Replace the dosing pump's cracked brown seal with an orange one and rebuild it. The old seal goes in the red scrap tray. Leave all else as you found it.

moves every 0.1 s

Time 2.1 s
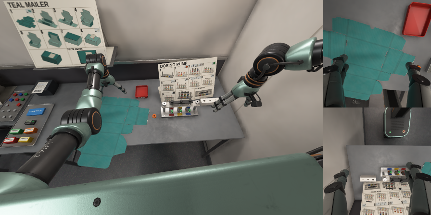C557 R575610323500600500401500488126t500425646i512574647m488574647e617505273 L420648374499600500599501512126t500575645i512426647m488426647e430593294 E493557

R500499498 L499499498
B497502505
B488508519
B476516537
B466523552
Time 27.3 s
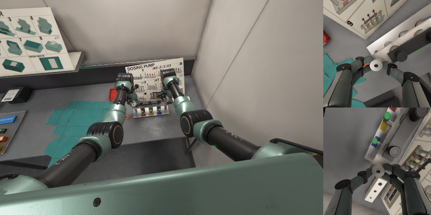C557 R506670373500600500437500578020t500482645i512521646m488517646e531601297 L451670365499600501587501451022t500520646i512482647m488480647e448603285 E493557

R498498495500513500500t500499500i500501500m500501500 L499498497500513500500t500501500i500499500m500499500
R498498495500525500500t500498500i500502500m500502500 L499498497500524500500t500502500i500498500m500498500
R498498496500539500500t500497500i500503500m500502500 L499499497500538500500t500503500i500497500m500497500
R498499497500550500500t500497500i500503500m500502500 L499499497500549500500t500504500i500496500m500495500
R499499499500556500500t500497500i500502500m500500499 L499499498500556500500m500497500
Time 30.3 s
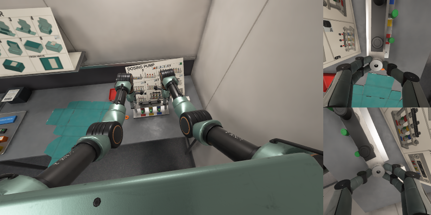C557 R506670373500600500516500599021t500481645i512522647m488518646e530601297 L450671365500600501522501402021t500519645i512481647m488481647e448603286 E493557

R500498498500443501500t500511496i500489497m500492497 L500498499501443500500i500508497m500508497
R499498498500442500500 L500498499500441500500
R499498497500446500500t500509497 L500498499500446500500t500489496i500509497
R498498497500466500500 L500498499500467500500t500488496m500509497
R498498496499488500500i500489497 L500498499501489500500t500489496m500508497
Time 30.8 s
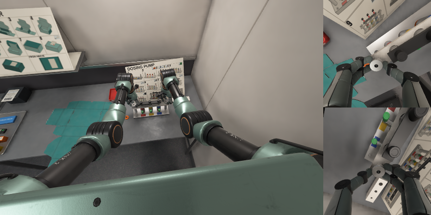C557 R506670373500600500438500579021t500482645i512521647m488518646e530602296 L451671365499600500587501450021t500519646i512482647m488481646e448602286 E493557

Lt500491497i500507498m500507498
hold
R500498498500500500500 L499498498500500500500t500489496i500508497m500508497
hold
hold
hold
R500498498
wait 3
Rm500493498 Li500508498
R499498497500501500500t500504499i500495499m500497499 L500499498500501500500t500495498i500504499m500504499
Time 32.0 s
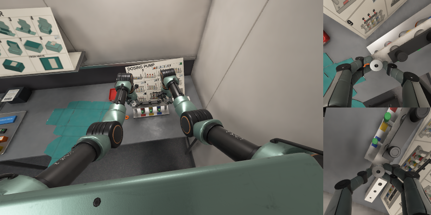C557 R506670374500600500436500577021t500482645i512521647m488517646e531601297 L451671366499600500588501452021t500519646i512482647m488481646e448602286 E493557

R497498496500504500500t500499500i500501500m500501500 L500499498500504500500t500501500i500499500m500499500
R497499496500513500500t500498500i500502500m500502500 L499499498500513500500t500502500i500498500m500498500
R497499496500525500500t500497500i500503500m500503500 L499499498500524500500t500503500i500497500m500497500
R498499497500539500500t500497500i500504500m500503500 L499499498500538500500t500503500i500496500m500496500
R499499497500550500500i500501500 L499498498500550500500t500503500
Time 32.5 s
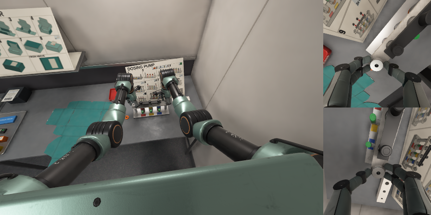C557 R506670373500600500469500595028t500478645i512524647m488522647e530601297 L450671366499600500564501424028t500523646i512478647m488478646e448602286 E493557

R500499498500555500500 L500498498500555500500m500498500
R500498499500556500500m500499499 L500499498500556500500
R500498499501556500500 L500499498500557500500
R500499499501550500500 L500499498500550500500
R500499499500531500500t500499500m500501500 L500499498500531500500
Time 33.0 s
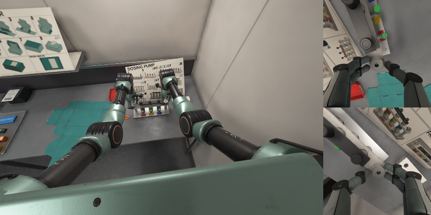C557 R506670373500600500558500582029t500477645i512524647m488522646e530601297 L450671366500600501477501403032t500525646i512476647m488476647e448603286 E493557

R500498499500511500500 L500499498500511500500
hold
Rt500499500
Rt500504500i500495500m500497501 Lt500495500i500505500m500504500
R501498498500498500500m500496501 L500498499500499500500t500494500i500506500m500505500
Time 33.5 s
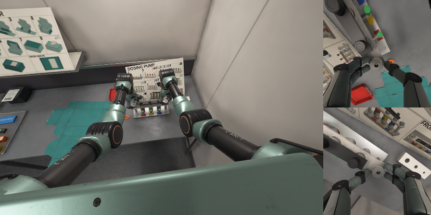C557 R506670373500600500572500570028t500477645i512522647m488522647e530601297 L450671366500600501460501409028t500523646i512478647m488478647e448603286 E493557

Rt500505500i500494500 L500498499500498500500t500494500i500506500
R501499498500498500500t500505500i500499500m500494500 L501498498500497500500t500497500i500506500m500505500
R500499498500496500500t500501500i500497499m500497499 L501498498500496500500t500499499i500501499m500505500
R500499497500490500500t500506498i500494498m500495498 L501498498500490500500t500495498i500504498m500502499
R500499497500481500500t500508497i500491497m500493497 L501498498500481500500t500490497i500507498m500505498
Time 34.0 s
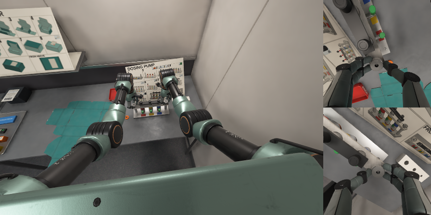C557 R506670373500600500565500576023t500480646i512521647m488520647e530601297 L450670366500600500468500405023t500521646i512481647m488481647e448603286 E493557

R500499498500465500500 L501498498501465500500t500486495i500510497m500508497
R500499498500451500500 L501498498501451500500t500486495i500510497m500509497
R500498498500445501500t500508497m500493498 L501498498500445500500
R500499498500442501500t500509496i500491497m500492497 L501499499500442500500m500510497
R500499498500442500500t500510496i500490497m500491497 L501499499501442500500
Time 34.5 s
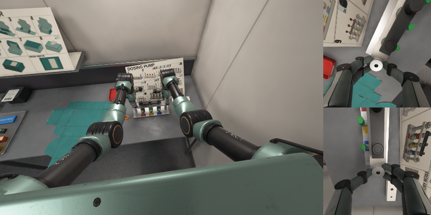C557 R506670373500600500473500596021t500481645i512520646m488519646e530601297 L451671365499600500562501421021t500519646i512482647m488481647e448603286 E493557

R500498498500445500500 L500498499501446500500
R499498498500467500500 L500498499500467500500
R499499498500488500500 L500499498500488500500
hold
hold
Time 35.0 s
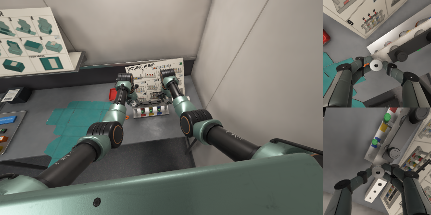C557 R506670373500600500436500577021t500481645i512519646m488519646e530601297 L451671366499600501588501452021t500519646i512482647m488481647e448603286 E493557

R499499497500501500500t500508497i500493498m500494498 L500498498500501500500t500491497i500508498m500507498
R499499497500504500500t500503499i500498499m500498499 L500498498500504500500t500497499i500503499m500502499
R499499497500514500500t500499500i500501500m500501500 L500498498500513500500t500501500i500499500m500499500
R499498497500525500500t500498500i500502500m500502500 L500498498500525500500t500502500i500498500m500498500
R499498497500539500500t500497500i500503500m500503500 L499499498500539500500t500503500i500497500m500497500
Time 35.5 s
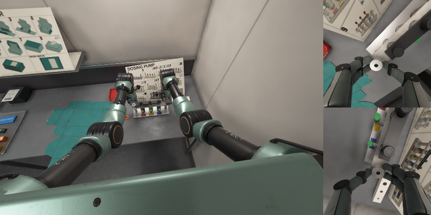C557 R506670373500600500460500592025t500479645i512521647m488522647e530601297 L451670366499600501571501429025t500521646i512479647m488479647e449603286 E493557

R499498498500550500500i500503500m500502500 L499499498500550500500t500504500i500496500m500496500
R500499499500555500500t500498500 L499499498500554500500t500504500m500496500
R501499499500556500500 L499499498499556500500m500498500
R501498499501555500500 L499499498499555500500i500499499
R500498499501550500500t500499500m500501500 L500498498500550500500
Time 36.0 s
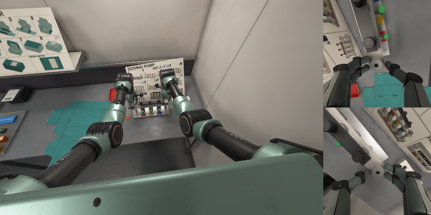C557 R506670373500600500558500581029t500477645i512524647m488523647e530601297 L450670365500600500477500403033t500526646i512476647m488475647e448603286 E493557

R500498498500531501500 L500498498500531500500
Rt500499500
Rt500499500 L500499499
hold
hold
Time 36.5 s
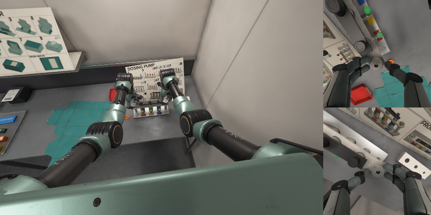C557 R506670373499600500571501570031t500475645i512524647m488524647e530601297 L450670365500600500460500408033t500526646i512476646m488475647e448603286 E493557

R500499498500499499500t500503500i500496500m500496500 L500498499501499500500t500495500i500504500m500505500
R500499498500498499500t500504500i500495500m500495500 L500498499501498500500t500494500i500505500
R500499498500498500500t500504500i500495500m500495500 L500499498500498500500t500494500m500506500
R500499498500496501500t500504500i500500499m500495500 L500499498500496500500i500505500m500506500
R500499498500490500500t500504501i500501500m500495500 L500499498500490500500t500498499i500501500m500501499
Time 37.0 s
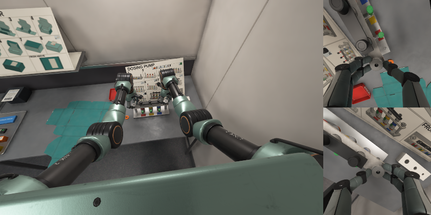C557 R506670373500600500569500573024t500479645i512521647m488520647e530601297 L450670366500600501464501407024t500521646i512480647m488480647e448603286 E493557

R500499498500481500500t500500501i500498500m500499500 L500499498500481500500t500494498i500503499m500504499
R500499498500465500500t500504499i500493499m500497499 L500499498500466500500t500489496i500506498m500507497
R500499498500451500500t500509496i500490497m500493497 L500499499500451500500t500487495i500509497m500510497
R500499498500445500500t500511495i500489497m500491497 L501498500500445500500
R499499498500443500500 L500497500501443500500m500510497
